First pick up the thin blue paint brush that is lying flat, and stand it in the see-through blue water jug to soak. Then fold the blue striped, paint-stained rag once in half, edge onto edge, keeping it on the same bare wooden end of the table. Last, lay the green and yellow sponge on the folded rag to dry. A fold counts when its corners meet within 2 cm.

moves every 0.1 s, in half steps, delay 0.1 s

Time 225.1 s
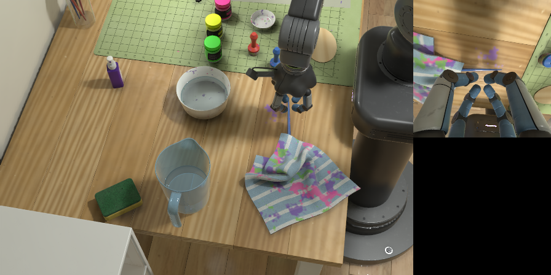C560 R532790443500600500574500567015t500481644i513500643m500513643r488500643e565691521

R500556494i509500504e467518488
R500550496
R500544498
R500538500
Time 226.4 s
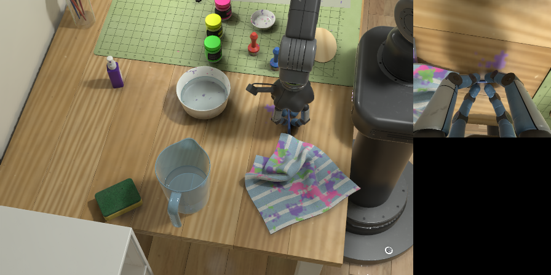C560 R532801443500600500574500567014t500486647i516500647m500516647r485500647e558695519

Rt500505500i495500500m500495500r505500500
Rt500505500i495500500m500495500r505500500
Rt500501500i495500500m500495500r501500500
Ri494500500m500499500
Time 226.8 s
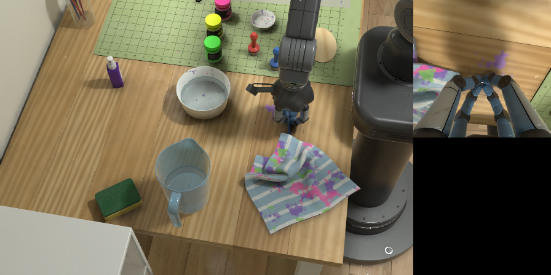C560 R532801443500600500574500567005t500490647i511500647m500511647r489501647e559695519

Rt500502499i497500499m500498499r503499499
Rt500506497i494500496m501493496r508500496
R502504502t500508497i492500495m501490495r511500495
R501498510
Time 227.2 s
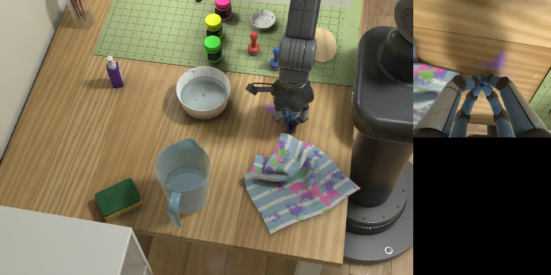C560 R532801443500600500574500567003t500491647i509500647m500510647r490500647e558695519

R503492520t500506497
R502488528t500507496i491500495m500491495
R502486532i490499494m500489494r510499494
R501488538t500508495i488499493m500488493r512499493
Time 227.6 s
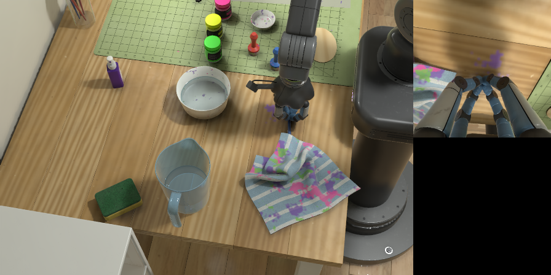C560 R533800446500600500574500567001t500492646i509501647m500509647r491501647e562694521

R503492542i487499493m500487493r513500493
R503494544
R503496546m500487493e542502529
R503496546e544504529
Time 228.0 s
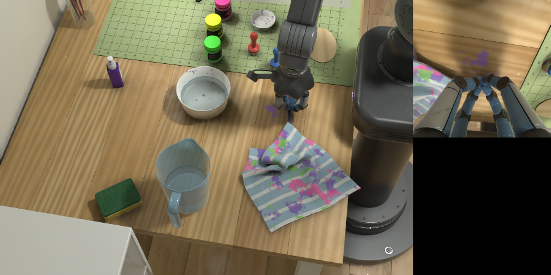C560 R533799452500600500574500567001t500492646i508500646m500509646r491500647e569693526

R503496546
R503496546
R503496542
R502498530
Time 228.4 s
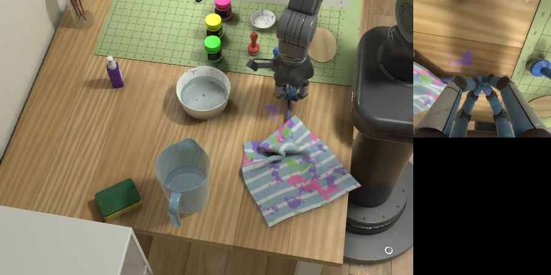C560 R533798460500600500574500567001t500492646i508500646m500509646r491500647e576694530

hold
R500500506
hold
hold
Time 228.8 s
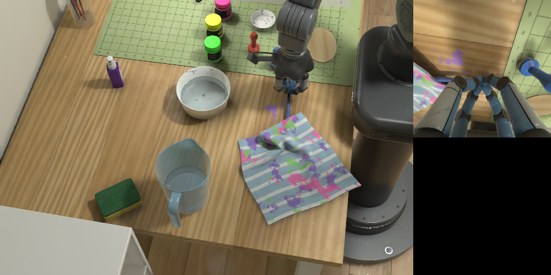C560 R534798463500600500574500567001t500492646i508500646m500509646r491500647e578694531

R500498502502502500500
R499492508506500500500
R501482514512500499500
R501476518518500499500
R501472520522500498500
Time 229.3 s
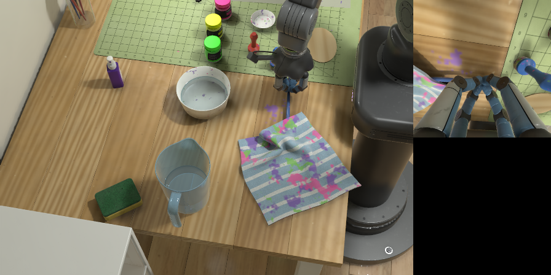C560 R534797464500600504574497567001t500492646i508500646m500509646r491500647e578691529

R501468518526500498500
R501466518528500498500
R501464516530500498500
R501466516530500498500e481468459
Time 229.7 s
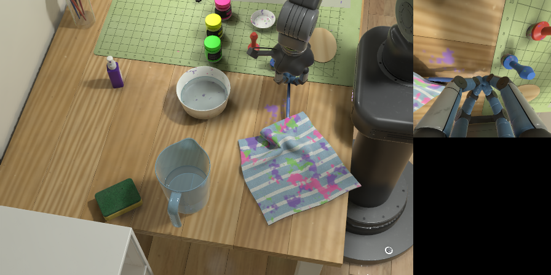C560 R534791468501598518574487566001t500492646i508500646m500509646r491500647e576685523

R501476512522500500500
R500486506
hold
hold
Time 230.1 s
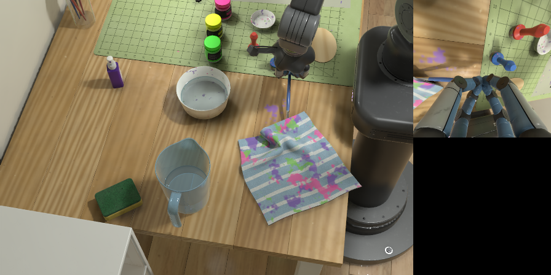C560 R534788470501596529574480564001t500492646i508500646m500509646r491500647e575682519

hold
R501482510512500499500
R503464520524500498500
R504448528534500498500
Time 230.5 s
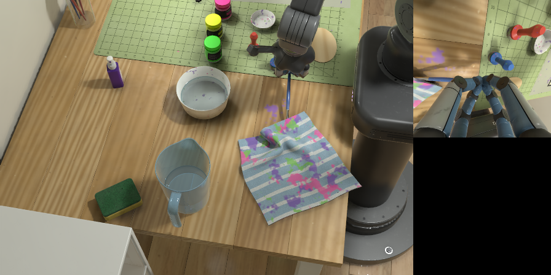C560 R534785471502594534574476563001t500492646i508500646m500509646r491500647e574681517

R504444530538500497500
R502442526540500497500
R501442518542500497500
R499440508544500497500
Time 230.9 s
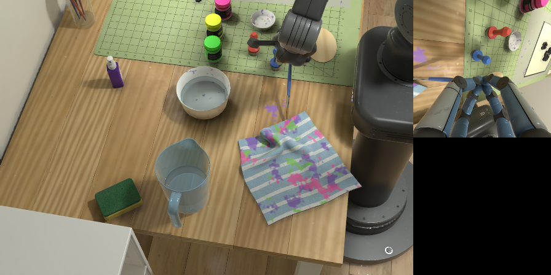C560 R534776476503585553574462556001t500492646i508500646m500509646r491500647e574674508

R498440500544500497500e469476428
R495438490540500499500e465482429
R491438479536500499500
R488438473534500498500
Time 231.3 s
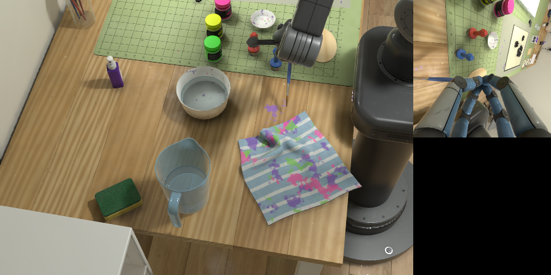C560 R534766476504570571573450546001t500492646i508500646m500509646r491500647e569670497

R488438469532500498500e477486428
R486440469532500498500e486482421
R488442469528500498500e494480421
R492458477520500499500e498486444
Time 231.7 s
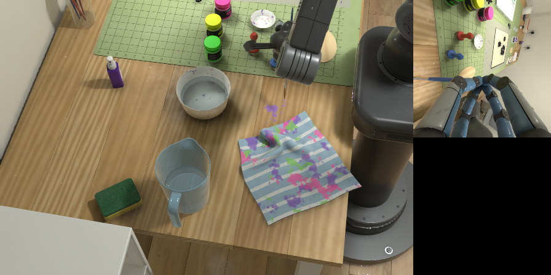C560 R532756471504557582573442537001t500492646i508500646m500509646r491500647e566668485

Re500492470
hold
R498498500502500500500
hold
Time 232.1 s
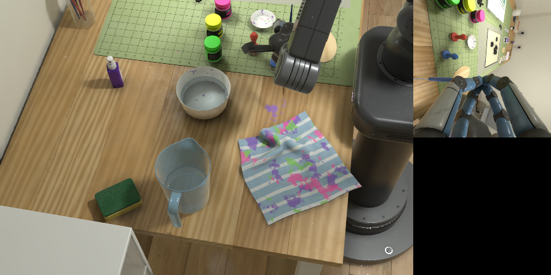C560 R531753470504553585573440534001t500492646i508500646m500509646r491500647e566667481

hold
hold
R475472478500492500500e516486469
R453444455502484498500e528476442
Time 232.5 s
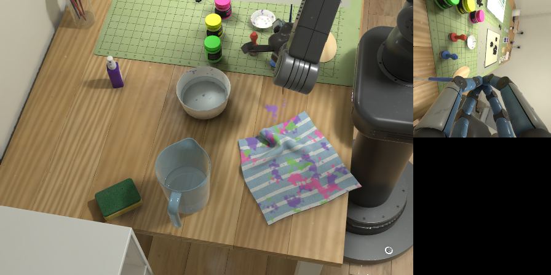C560 R531752469504553585572440534001t500492646i508500646m500509646r491500647e566667481

R431420433504478500500e538470422
R423412426504474500500e532478422
R419414422504474500500e519488431
R417418420504474500500e502498440
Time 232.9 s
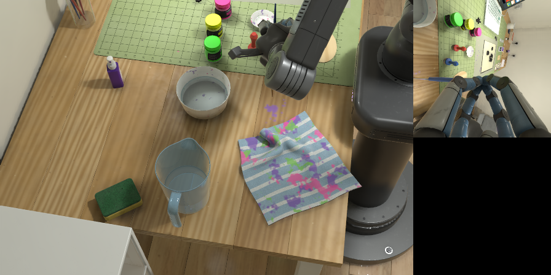C560 R519739458493551586567439542001t500492646i508500646m500509646r491500647e571663469

R414428418504474500500e490506443
R412436416504474500500e482512441
R408444413504472500500e479518434
R406450411506472500500e473524434
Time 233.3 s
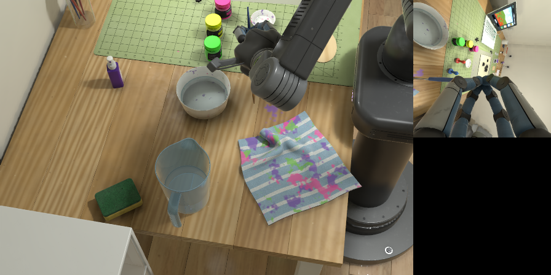C560 R504728445481550585561438550001t500492646i508500646m500509646r491500647e569664459

R404456409506472500500e469530432
R402458409506472500500e467534429
R402460407504474500500e467540429
R402464409504474500500
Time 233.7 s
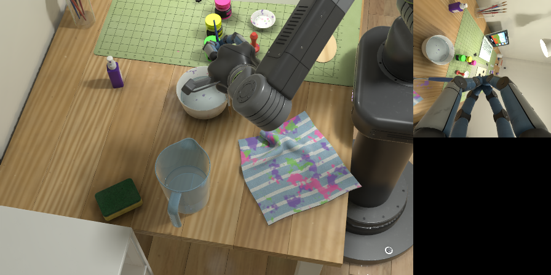C560 R488721430469547583553436556001t500492646i508500646m500509646r491500647e563670448

R404476409504478500500
R406494413504482500500e453570423
R410514417e452584414
R417534424
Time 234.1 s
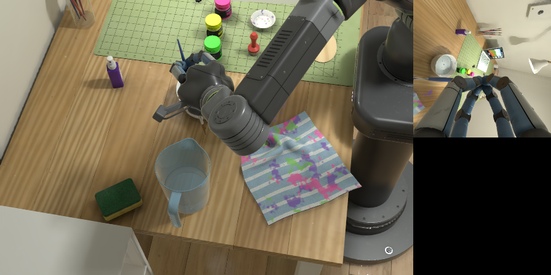C560 R473718416461546580547435560001t500492646i508500646m500509646r491500647e556680436

R434558435500496502500
R455580451
R476594468
R491602479
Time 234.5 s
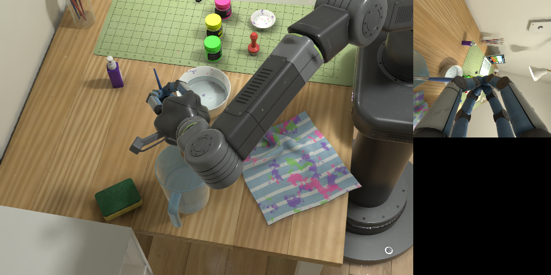C560 R464729406460546579546435561001t500492646i508500646m500509646r491500647e550694426

R501604486
R505608488
R507608488
R505606490
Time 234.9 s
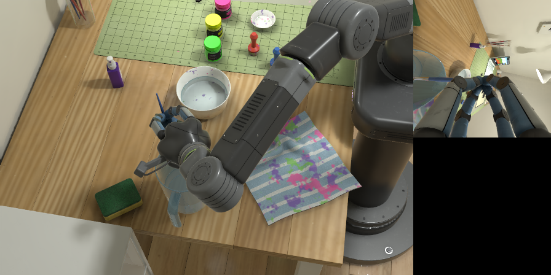C560 R465745404460546579546435561001t500492646i508500646m500509646r491500647e547699424

R507596490
R505584492
R505568492
R502552494
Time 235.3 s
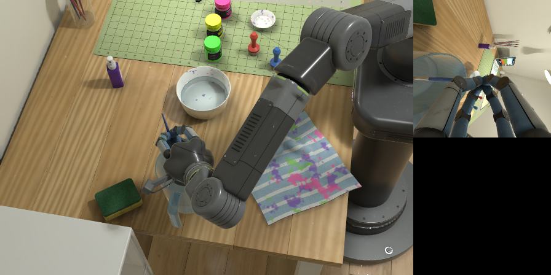C560 R465760403460546579546435561001t500492646i508500646m500509646r491500647e545705422

R502532496
hold
hold
hold
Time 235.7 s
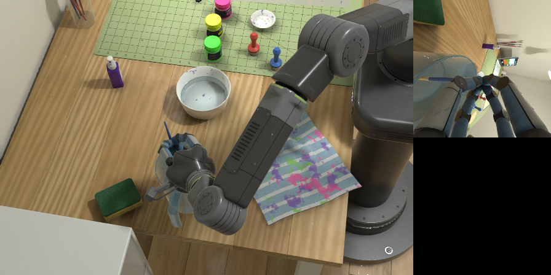C560 R466764402460546579546435561001t500492646i508500646m500509646r491500647e545707421

hold
Rt500507496i490500494m500490494r510500494
Rt500499498i499500497m500499497r501500497
Rt500490500i509500499m500509499r491500499
Rt500487501i513500501m500512501r488500501
hold
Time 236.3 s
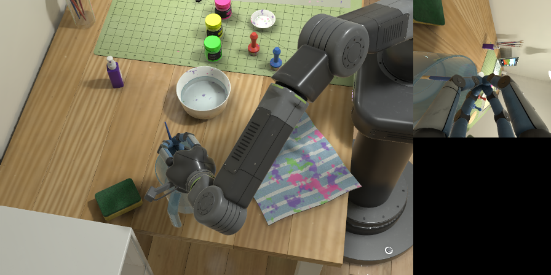C560 R466764402460546579546435561010t500486646i512500645m500512645r487500645e545707422

Ri507500501r494500501
hold
Rm500501500
hold
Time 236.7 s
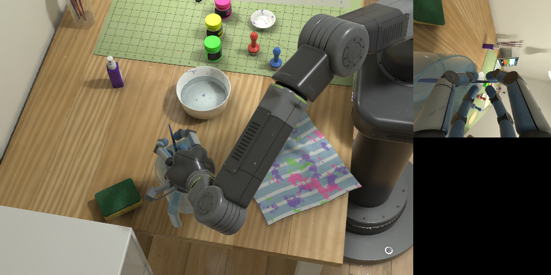C560 R466764402460546579546435561026t500479647i521500646m500521647r479500646e545707422

hold
hold
hold
R507488488
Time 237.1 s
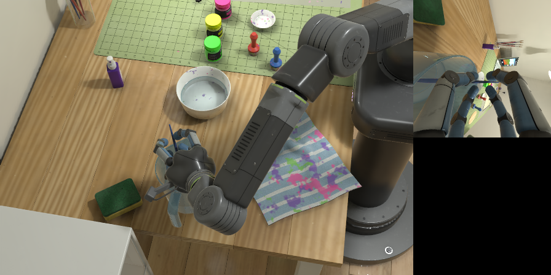C560 R466764402460546579546435561026t500479647i521500646m500521647r479500646e545707422

R516468467
R526448446
R533436434
R538434439498494494500t500506500i496500500m500495500r505500500
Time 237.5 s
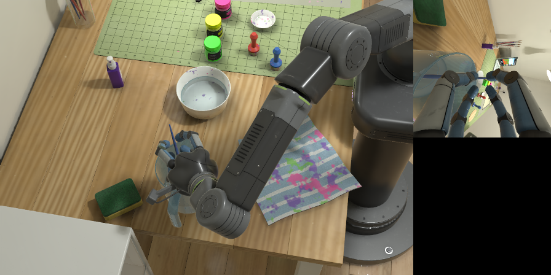C560 R468759397459546579546436561026t500479647i521500646m500521647r479500646e547708418

R550436447497484486500
R554450470494470475500t500506500i495500500m500495500r505500500
R554472498492458467500t500506500i495500500m500494500r505500500
R553490522489450461500t500506500i495500500m500494500r505500500
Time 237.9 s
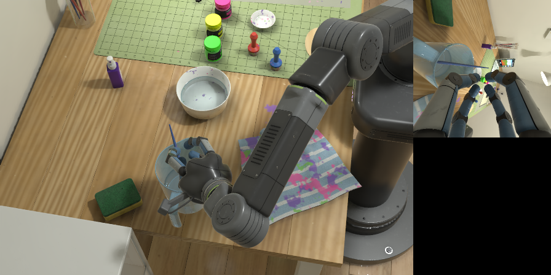C560 R476749389456551574534434566015t500485647i517500647m500516647r484500647e551697421

R554502536487444455500t500506500i495500500m500494500r505500500
R557506542485440451500t500506500i495500500m500494500r505500500
R561508544486436447500t500506500i495500500m500494500r505500500
R561508546486434445500t500505499i495500499m500494499r506500499
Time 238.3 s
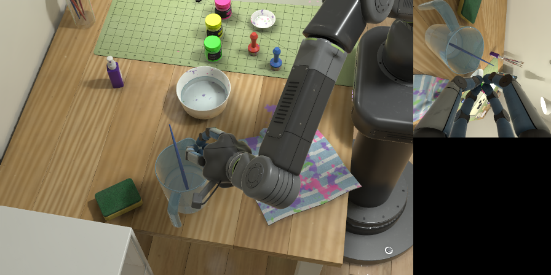C560 R484750394450567555495435575002t500492648i512500647m500510648r489500647e556678439

R559514548484434445500i494500499r507500499
R556520552484434445500i493499499
R552534560484434445500i496499499r504500498
R549548566484434447500t500509495i489499494m500487493r513499493e552460584
